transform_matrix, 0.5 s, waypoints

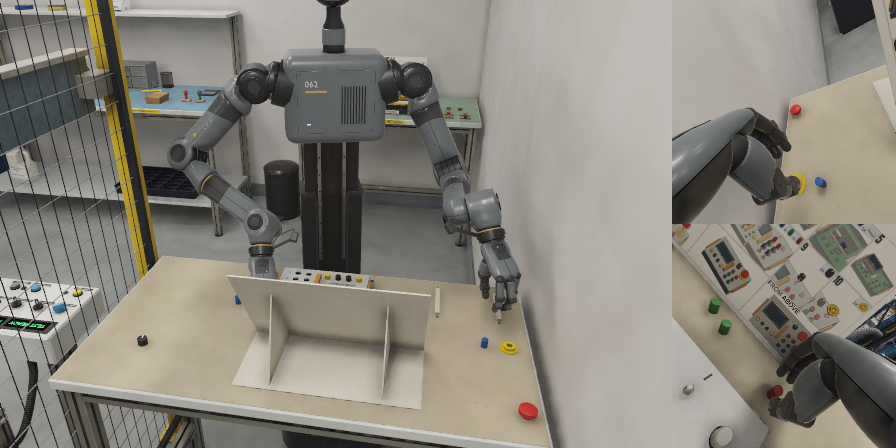R 442 -199 39, 0 0 -100, 100 0 0, 30, tips 17 24 123, 26 70 124, 6 71 124, -13 40 66. L 595 327 140, 0 0 -100, -97 -26 0, 35, tips 17 -21 123, 26 -72 125, 6 -72 125, -13 -40 66. Camera 1590 -121 863, -89 7 -45, 8 100 0
right matrix: -0.002 1.000 0.001 0.442 1.000 0.002 0.002 -0.199 0.002 0.001 -1.000 0.039; gripper: 0.030; thumb: 0.017 0.024 0.123; index: 0.026 0.070 0.124; middle: 0.006 0.071 0.124; ring: -0.013 0.040 0.066
left matrix: 0.258 -0.966 -0.001 0.595 -0.966 -0.258 -0.003 0.327 0.002 0.002 -1.000 0.140; gripper: 0.035; thumb: 0.017 -0.021 0.123; index: 0.026 -0.072 0.125; middle: 0.006 -0.072 0.125; ring: -0.013 -0.040 0.066

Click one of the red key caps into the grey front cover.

right matrix: -0.002 1.000 0.001 0.442 1.000 0.002 0.003 -0.197 0.003 0.001 -1.000 0.027; thumb: 0.016 0.024 0.123; middle: 0.006 0.069 0.125; ring: -0.013 0.040 0.067
left matrix: 0.258 -0.966 -0.001 0.594 -0.966 -0.258 -0.003 0.326 0.002 0.002 -1.000 0.139; index: 0.026 -0.072 0.124
